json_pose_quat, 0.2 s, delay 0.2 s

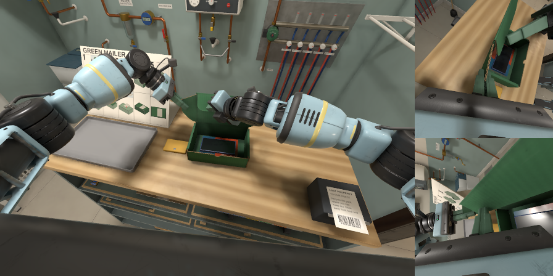R 601 45 1033, 64 57 -53, -1 -67 -74, 0. L 631 145 1011, 4 -66 -75, -98 -15 9, 2. Base. Head 6 49. Camera 124 9 1415, 66 6 -75, 10 -100 0
{"right": {"position": [0.601, 0.045, 1.033], "rotation": [0.379, -0.862, 0.143, -0.306], "gripper": 0.000}, "left": {"position": [0.631, 0.145, 1.011], "rotation": [0.259, 0.719, -0.598, 0.240], "gripper": 0.002}, "base": [0.000, 0.000, 0.000], "head": [0.099, 0.849]}

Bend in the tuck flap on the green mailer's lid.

{"right": {"position": [0.556, -0.032, 1.070], "rotation": [0.369, -0.894, 0.110, -0.228], "gripper": 0.040}, "left": {"position": [0.631, 0.144, 1.010], "rotation": [0.258, 0.720, -0.599, 0.240], "gripper": 0.000}}
